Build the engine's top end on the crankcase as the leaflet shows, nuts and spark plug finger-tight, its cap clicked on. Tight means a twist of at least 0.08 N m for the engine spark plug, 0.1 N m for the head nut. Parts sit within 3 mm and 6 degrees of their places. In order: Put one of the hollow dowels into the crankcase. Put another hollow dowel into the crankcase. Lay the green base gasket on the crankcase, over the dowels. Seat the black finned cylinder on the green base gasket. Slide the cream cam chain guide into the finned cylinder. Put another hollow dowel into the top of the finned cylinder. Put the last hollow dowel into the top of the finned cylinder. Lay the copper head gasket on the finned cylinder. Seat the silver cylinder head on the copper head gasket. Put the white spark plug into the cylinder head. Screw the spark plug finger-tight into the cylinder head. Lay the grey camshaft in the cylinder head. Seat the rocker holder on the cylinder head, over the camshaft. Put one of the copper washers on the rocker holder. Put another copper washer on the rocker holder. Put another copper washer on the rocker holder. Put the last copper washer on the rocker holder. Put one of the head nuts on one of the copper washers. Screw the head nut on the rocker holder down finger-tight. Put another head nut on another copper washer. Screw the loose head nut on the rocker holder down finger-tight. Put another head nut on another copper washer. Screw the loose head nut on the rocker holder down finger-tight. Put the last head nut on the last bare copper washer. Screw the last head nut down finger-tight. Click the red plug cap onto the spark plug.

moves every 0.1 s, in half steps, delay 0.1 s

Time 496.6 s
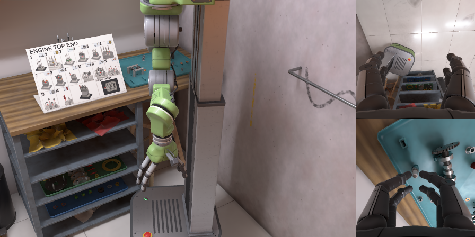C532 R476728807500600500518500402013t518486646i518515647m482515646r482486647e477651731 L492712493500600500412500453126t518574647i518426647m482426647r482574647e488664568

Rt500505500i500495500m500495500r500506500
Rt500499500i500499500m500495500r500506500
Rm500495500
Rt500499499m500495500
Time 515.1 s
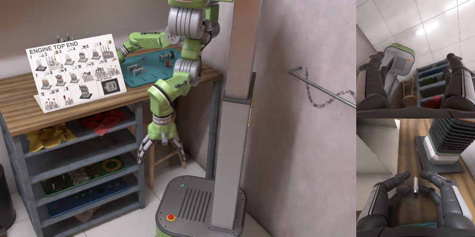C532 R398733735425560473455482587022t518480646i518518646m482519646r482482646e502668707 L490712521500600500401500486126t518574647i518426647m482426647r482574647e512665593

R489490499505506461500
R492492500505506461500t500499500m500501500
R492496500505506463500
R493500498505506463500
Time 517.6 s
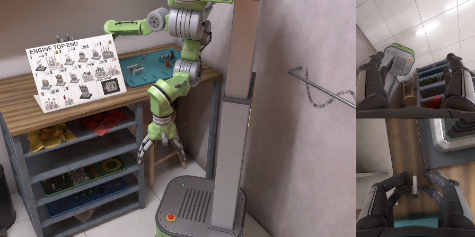C532 R395737735467593483456500590029t518478647i518522647m482522647r482478646e480653711 L490712521500600500401500486126t518574647i518426647m482426647r482574647e512665593

Rt500505500i500495500m500495500r500504500
Rt500505500i500495500m500495500r500506500
Rt500505500i500495500m500495500r500506500
Rt500505500i500495500m500495500
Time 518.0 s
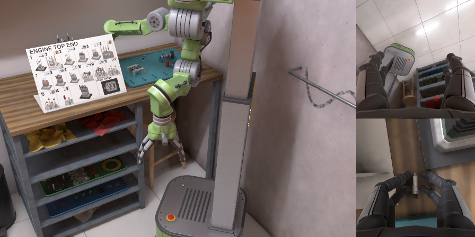C532 R395737735467593483456500590016t518484647i518516647m482517647r482483647e480653711 L490712521500600500401500486126t518574647i518426647m482426647r482574647e512665593

Rt500505500i500495500m500495500r500506500
Rt500505500i500495500m500500499r500501500
Rt500505500i500495500m500500499r500501499
Rt500505500i500494500
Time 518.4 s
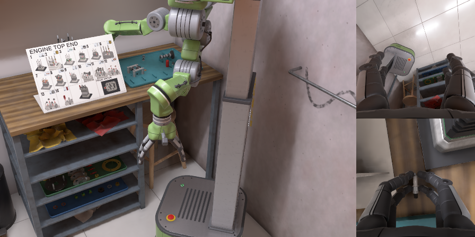C532 R395737735467593483456500590004t518491647i518510647m482515647r482484648e480653711 L490712521500600500401500486126t518574647i518426647m482426647r482574647e512665593

Rt500505500i500494500
R502500499t500503498i500495497m500494498r500508497
Rt500507496i500489494m500487495r500515495
Rt500511493i500483490m500480492r500521492
Rt500512493i500483490m500480491r500521491
Rt500511494i500484491m500481492r500520491
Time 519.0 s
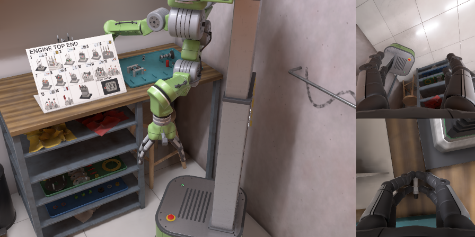C532 R395737735467593483456500590000t518495646i518506646m482514646r482486646e480653711 L490712521500600500401500486126t518574647i518426647m482426647r482574647e512665593

Rt500506497i500490495m500488495r500513495
Rt500503499i500495498m500492498r500508497
R502498499
R502496499m500492497
R502492499r500509497e503508497
R502488499e505510496
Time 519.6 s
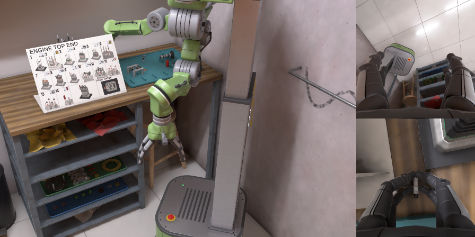C532 R395737735467593483456500590000t518494646i518506646m482514646r482486646e480653711 L490712521500600500401500486126t518574647i518426647m482426647r482574647e512665593

R502488499e503508497
Rm500494498e500502500
Ri500493497m500495498
Rt500505498m500495499r500505498
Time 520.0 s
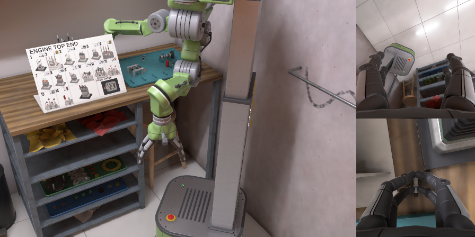C532 R395735735467593483456500590000t518494646i518506646m482510645r482491645e481654710 L490712521500600500401500486126t518574647i518426647m482426647r482574647e512666593

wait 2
Rt500503499i500495498m500497499r500504499
Rt500496500i500502500m500502500r500498500
Rt500489500i500510500m500507501r500493501
Rt500488501i500512501m500509502r500490502
Rt500491501i500511501m500509502
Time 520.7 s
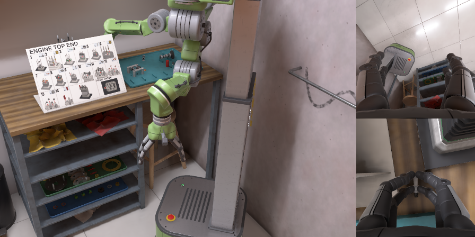C532 R395735735467593483456500590002t518490646i518508646m482512645r482489645e481654711 L490712521500600500401500486126t518574647i518426647m482426647r482574647e512666593

Rm500505501r500495501
Rm500502500
hold
R497498497
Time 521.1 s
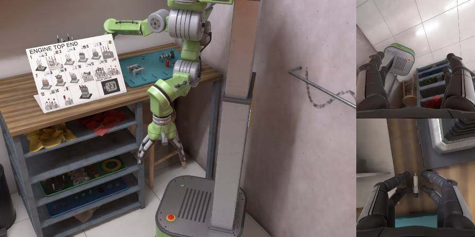C532 R395735735467593483456500590022t518481647i518519647m482519647r482481647e481654711 L490712521500600500401500486126t518574647i518426647m482426647r482574647e512666593

R490498495
R485498492
R488502493
R494504495
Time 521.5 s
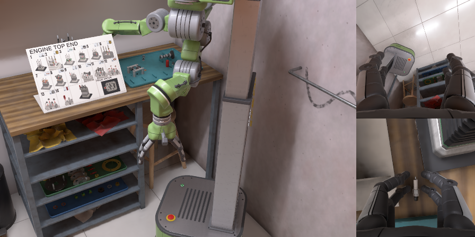C532 R393735734467593483455500590022t518481647i518519647m482519647r482481647e479654711 L490712521500600500401500486126t518574647i518426647m482426647r482574647e512666593

R499506498
R502506499
R502506499
R500504500
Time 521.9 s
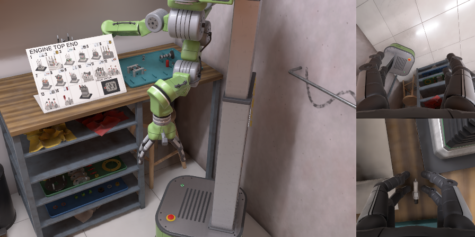C532 R392737734467593483455500590022t518481647i518519647m482519647r482481647e478654711 L490712521500600500401500486126t518574647i518426647m482426647r482574647e512666593

hold
R502502499
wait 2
Rt500506500i500496501m500495500r500506500
hold
